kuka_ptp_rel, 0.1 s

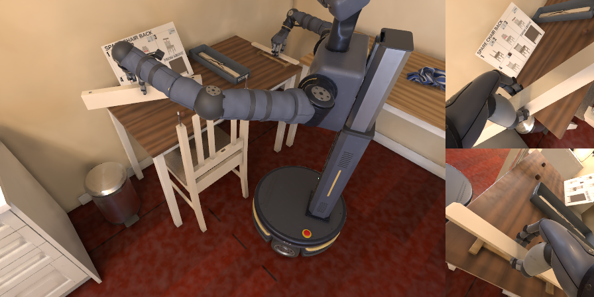R joints -12 71 23 69 106 -93 -90, 366 -597 811, 0 0 -100, 43 91 0, 24, tips 15 27 124, 24 66 125, 6 66 125, -10 41 58, -21 40 52. L joints 107 39 -95 51 122 -75 -43, 678 282 1051, 0 0 -100, -58 81 0, 24, tips 15 -27 124, 24 -66 125, 6 -66 125, -10 -43 56, -22 -42 51. Torso joints 605. Base. Camera 52 943 1641, 28 -61 -74, -92 -40 -2

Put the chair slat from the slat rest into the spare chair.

R: PTP_REL {A1 6.68, A2 1.85, A3 -6.69, A4 -0.91, A5 1.40, A6 0.15, A7 1.27}
R: GRIP(9.4)
L: PTP_REL {A1 0.00, A2 0.05, A3 -0.01, A4 0.11, A5 -0.02, A6 0.05, A7 0.05}
L: GRIP(9.1)
